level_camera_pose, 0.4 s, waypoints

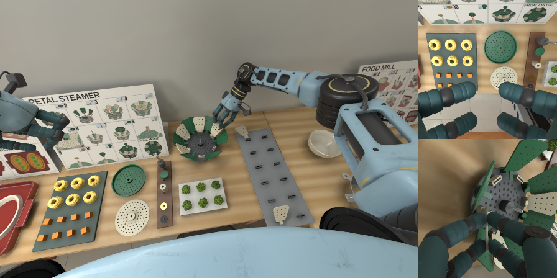R 45 538 422, -45 82 -34, -68 -57 -47, 0, tips 18 -8 130, 19 7 131, -19 7 131, -19 -8 131. L -365 318 192, 0 100 0, 99 0 15, 20, tips 19 18 109, 19 -18 109, -19 -18 109, -19 18 109. Base. Head -9 57. Camera 639, 0 84 54, 100 0 0
R511635356455582466432443453000t500500500i500500500m500500500r500500500 L409579298500600500599500515020t500500500i500500500m500500500r500500500 B500500500 E500500

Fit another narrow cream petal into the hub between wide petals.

Rt500503499i500494498m500494498r500507497
